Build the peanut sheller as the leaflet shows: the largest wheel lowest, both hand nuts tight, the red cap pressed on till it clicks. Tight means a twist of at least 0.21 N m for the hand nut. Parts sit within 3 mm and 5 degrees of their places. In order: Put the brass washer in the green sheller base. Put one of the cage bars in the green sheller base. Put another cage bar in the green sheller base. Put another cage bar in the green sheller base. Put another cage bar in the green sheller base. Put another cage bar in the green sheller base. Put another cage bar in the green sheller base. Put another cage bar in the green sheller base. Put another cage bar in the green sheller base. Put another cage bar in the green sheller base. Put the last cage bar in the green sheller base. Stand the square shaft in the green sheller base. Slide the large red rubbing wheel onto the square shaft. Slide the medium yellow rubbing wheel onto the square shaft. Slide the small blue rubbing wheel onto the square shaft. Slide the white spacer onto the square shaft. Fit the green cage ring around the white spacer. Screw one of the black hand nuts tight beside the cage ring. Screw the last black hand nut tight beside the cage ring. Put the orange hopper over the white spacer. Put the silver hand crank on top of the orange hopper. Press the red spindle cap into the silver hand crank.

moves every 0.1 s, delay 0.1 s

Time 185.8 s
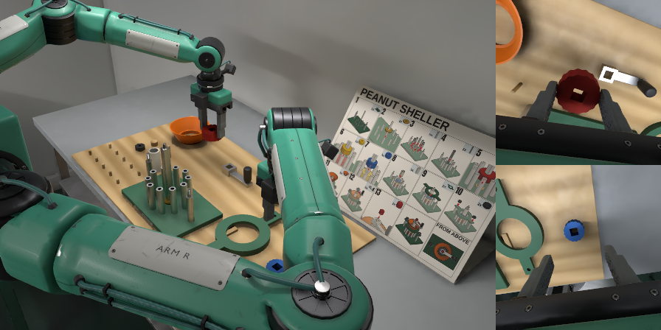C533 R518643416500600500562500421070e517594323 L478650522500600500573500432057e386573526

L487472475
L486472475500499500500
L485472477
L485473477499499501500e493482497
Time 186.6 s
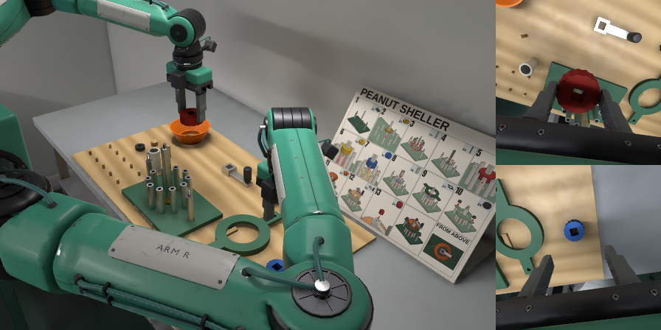C533 R518644416500600500562500421070e517594323 L466627501500600500575500434057e377557525

L486497474
L490498481
L494499489
L496499494
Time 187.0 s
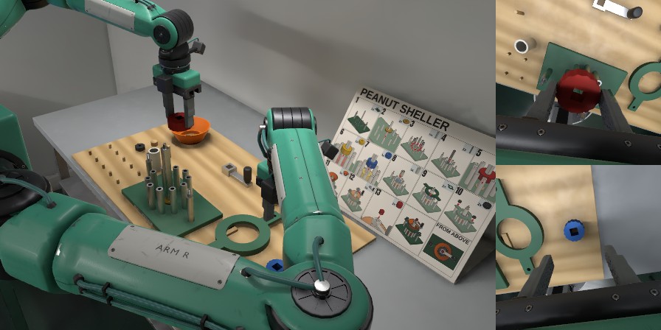C533 R518643416500600500562500421070e517594323 L461625490500600501575500434057e376553524

L497499495
L497499495
L497499495
L497499496
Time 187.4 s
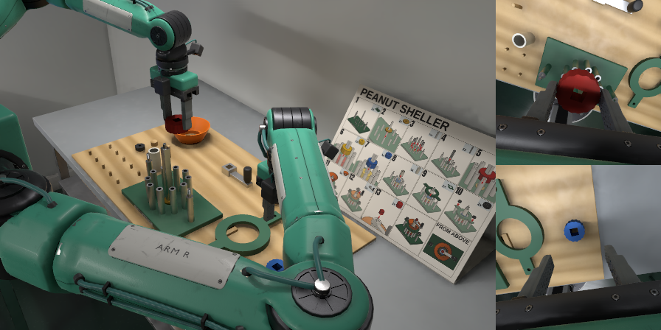C533 R518644416500600500562500421070e517594323 L460625488500600500575500434057e376553524

hold
hold
hold
L496499495
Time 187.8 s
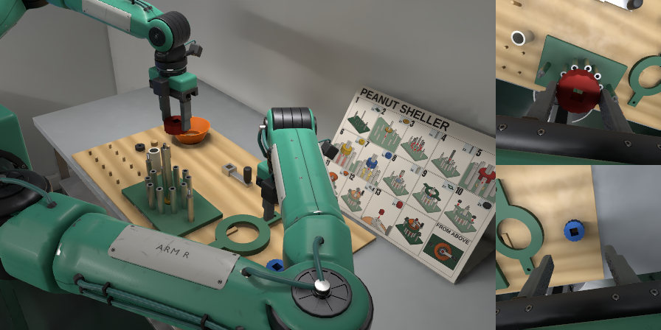C533 R518644416500600500562500421070e517594323 L460625487500600500575500434057e376552524

L493499490
L491499485e501495497
L490499481
L489499479
